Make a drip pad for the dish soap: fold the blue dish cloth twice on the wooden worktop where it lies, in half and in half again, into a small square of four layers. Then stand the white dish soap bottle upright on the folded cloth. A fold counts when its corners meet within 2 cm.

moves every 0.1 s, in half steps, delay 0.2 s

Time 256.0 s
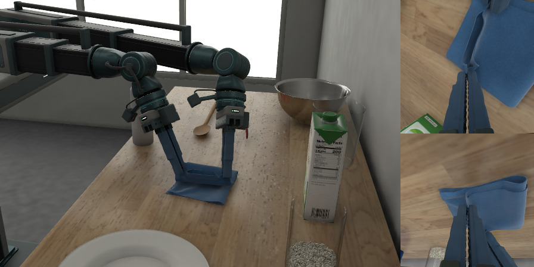C523 R489611465536587466563505578002e442556496 L513611460495587450476547585002e496556506

hold
hold
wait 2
R498498496502502502500 L498496494502498500500
R495502492502504506500 L495500484504496502500
R495504486503508510500 L490504475508494503500
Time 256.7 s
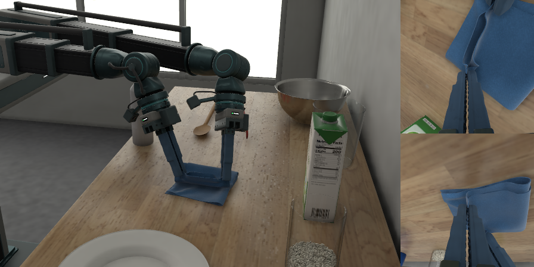C523 R489611465535587466563505577002e443556495 L513611459495587451474546585002e496556505

R493506484503510510500 L490506471510492503500
R493504486505508508500 L490502475508494501500
R495502492502504506523 L493500484504496500524
R498498498
L498496498
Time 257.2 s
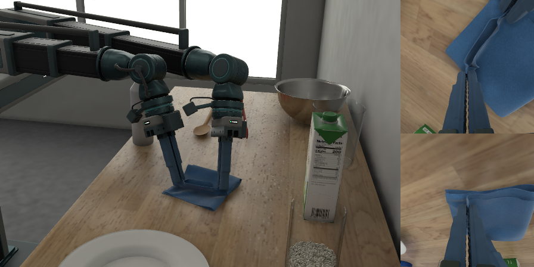C523 R488613461526590466567508573002e448556491 L511613453495590457469539587002e494556496

hold
hold
hold
hold
hold
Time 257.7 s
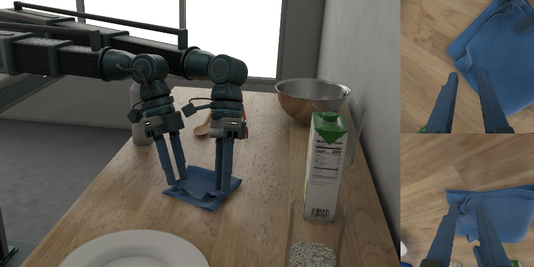C523 R488613461526591466568508573025e448556491 L511613452496590457469540586026e494556495

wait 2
R498488502e500492500 L498488502e504492500
R498474502e500478500 L498474502e504478500
R498458502e500464500 L500458502e504464500
R498446502e498456502 L500446502e504456504
R498438502e494454506 L498436502e503454508
R498438502e496456504 L498438502e502456506
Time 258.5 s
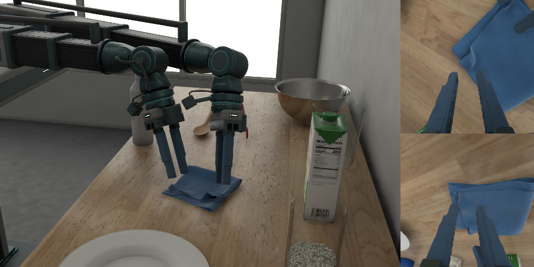C523 R488607461526590466568508573025e448550491 L511606452496590457469540586026e494550496

R498440502e498454502 L498440502e502454502
R498440502e498456500 L498440502e504456502
R498442502e500456500 L498442502e502456500
R498442502e500454500 L498442502e504454500
R498444502e502454498 L498444502e502454498
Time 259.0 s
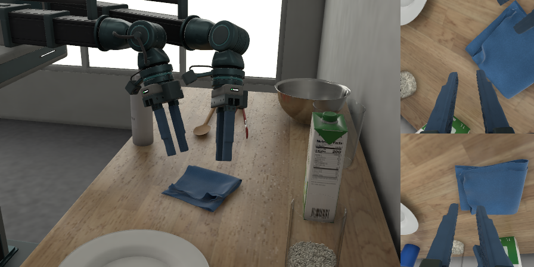C523 R488594461527590465568508573025e447537492 L511593453496589455469541586026e494537496

R498450502e504454496 L498450502e502454494
R498466502e506466494 L498464502e503466492
hold
R500496502
hold
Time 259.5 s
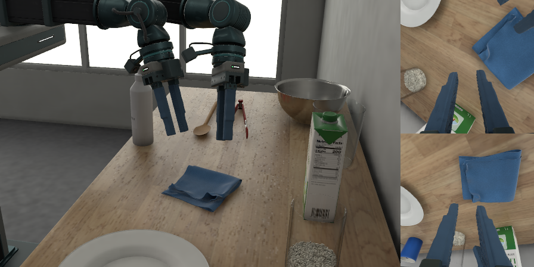C523 R488585461526591466568508573025e448527491 L511584453496590457469540586026e494527495

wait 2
R498496502 L498498502
R498506502e500512500 L498508502e504512498
R498524502e500528498 L498524502e504528498
R498540502e502540496 L498540502e504540496
R498550502e506546494 L498550502e504546494
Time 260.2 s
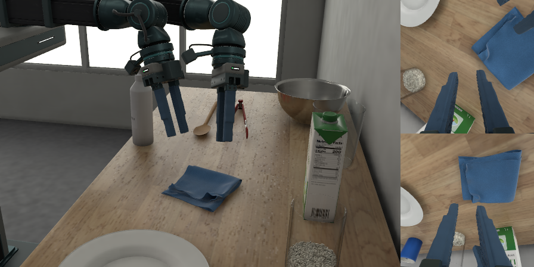C523 R488587461526591466568508573025e448530491 L511587453496590457469540586026e494530495

R498554502e506546494 L498554502e503546490
R498554502e506546494 L498554502e503546492
R498550502e502544498 L498550502e504544496
R498548502e500544500 L498548502e504544498
R498540502e498544504 L500538502e504544504
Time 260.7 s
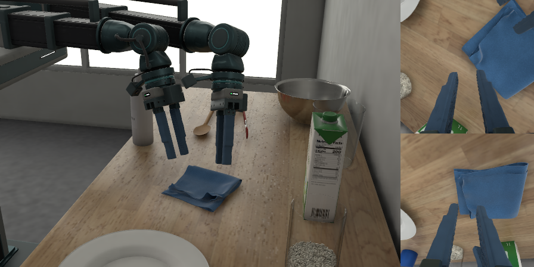C523 R488601461525591468567508573025e448543491 L511600453496591459469538587026e494543494

R498524502e496532504 L500524502e504532506
hold
hold
hold
hold
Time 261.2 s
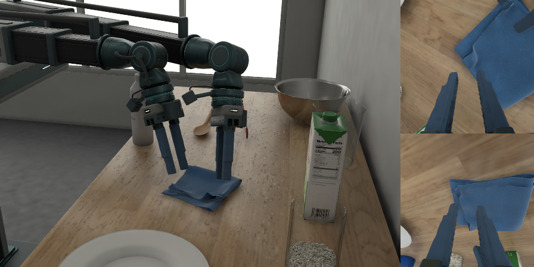C523 R488607461526590466568508573025e448549491 L511606453496590457469540586026e494549495

hold
R492496497502496500500 L500496506500506498500
R481498491502490500504 L503498514501514492503
R473500482504480502500 L504500526503524484500
R470502472504470504506 L500500536503536478506
R482502463506462504500 L489500543504546472500
R497502460508458501503 L475500546506550466504
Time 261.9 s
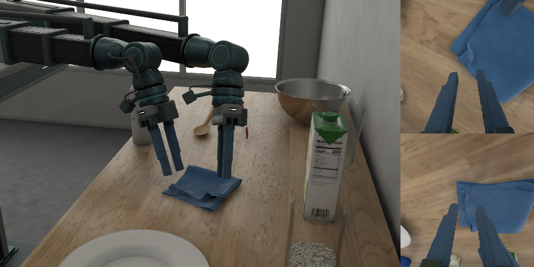C523 R484607458528592471559507580031e442549485 L512607456497591459484540590026e493549498

R518500463508458501500 L461500543508552463500
R534498466506456500500 L450500537508554463500
R548496473504456498500 L444498526510552465500
R559496478504456498500 L437498514512552465500
R565494490504458498500 L436496500514552465500
